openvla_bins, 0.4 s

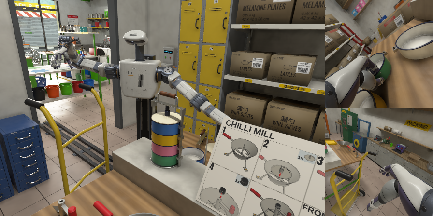R -619 -263 1314, 29 96 5, -26 13 -96, 96, tips 15 -12 123, 21 106 124, 4 106 125, -13 107 122, -28 104 102. L 482 284 1014, 21 95 21, -85 7 52, 0, tips 16 -38 124, 22 -53 126, 4 -51 124, -13 -51 122, -28 -60 110. Base. Camera 638, 2 -94 -34

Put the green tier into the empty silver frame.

128 128 128 128 128 128 255 128 128 128 128 128 128 128 128 128 128 128 128 128 128 128 128 89 114 128 132 128 0 128 126 127 128 129 127 128 128 127 128 128 128 129 129 127 128 128 128
